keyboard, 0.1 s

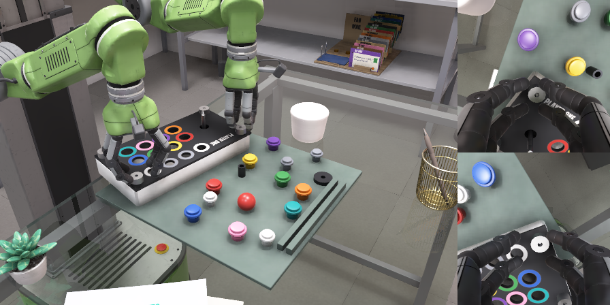R -178 471 667, 0 100 0, -92 0 -38, 32, tips 18 -24 146, 18 24 147, -18 23 146, -18 -23 146. L 19 471 843, 0 100 0, -22 0 -98, 11, tips 18 14 147, 18 -13 147, -18 -14 146, -18 14 146. Base. Camera 551, -1 55 84, 100 2 0

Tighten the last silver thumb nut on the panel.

R> a2 s2 x5 index 0 -1 -1 middle 0 -1 -1 ring 0 1 -1 L> a1
